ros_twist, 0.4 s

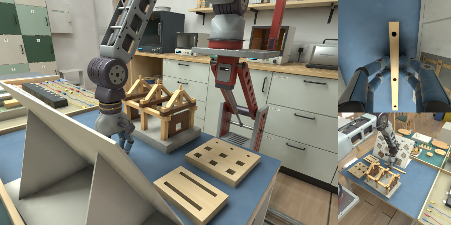R 826 24 16, 0 0 -100, 100 4 0, 17, tips 18 -16 147, 18 17 146, -18 16 147, -18 -17 146. Base. Camera 1093 470 356, -70 -62 -36, -67 74 3

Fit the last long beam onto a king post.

twist: {linear: {x: 0.000, y: 0.003, z: -0.002}, angular: {x: 0.00, y: 0.00, z: 0.00}}
gripper: {position: 0.000}
thumb: {thumb_x: 0.000, thumb_y: 0.035, thumb_z: -0.016}
index: {index_x: 0.000, index_y: -0.052, index_z: -0.024}
middle: {middle_x: 0.000, middle_y: -0.053, middle_z: -0.028}
ring: {ring_x: 0.000, ring_y: 0.052, ring_z: -0.024}
cmd_vel: {linear: {x: 0.000, y: 0.000}, angular: {z: 0.000}}
